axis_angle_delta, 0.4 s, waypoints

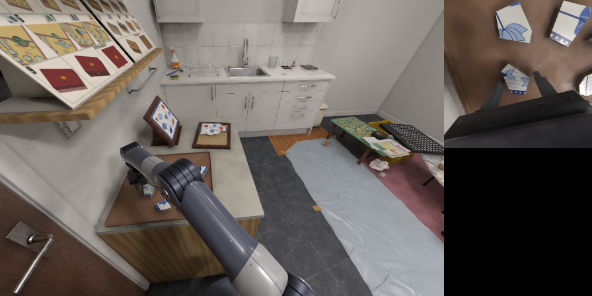R 541 449 851, 0 0 -100, 29 -96 0, 67. Base. Camera 27 147 1491, 77 -7 -63, -10 -100 0

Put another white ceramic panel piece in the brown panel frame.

position: 0.0 0.1 -0.6
base: 0.0 0.0 0.0
